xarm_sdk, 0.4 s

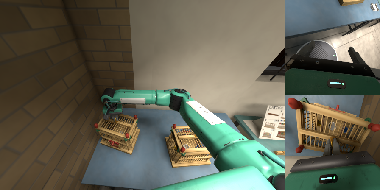R 553 97 267, 0 0 -100, 5 100 0, 6. L 114 16 88, 30 -66 -69, -70 -64 32, 110. Base. Head -10 40. Camera 137 -14 812, 75 -13 -65, -17 -98 0
right.set_servo_cartesian([552.9, 96.9, 266.7, 180.0, 0.2, 177.2])
right.set_gripper_position(43)
left.set_servo_cartesian([113.8, 15.8, 87.6, 154.9, -40.8, -30.4])
left.set_gripper_position(850)
base.move(0.0, 0.0, 0.0)
head.move(-10.1, 40.1)

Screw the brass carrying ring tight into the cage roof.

right.set_servo_cartesian([552.4, 97.0, 266.6, 180.0, 0.6, 171.5])
right.set_gripper_position(0)
left.set_servo_cartesian([113.7, 15.7, 87.6, 155.0, -40.8, -30.4])
base.move(-0.2, 0.0, 0.0)
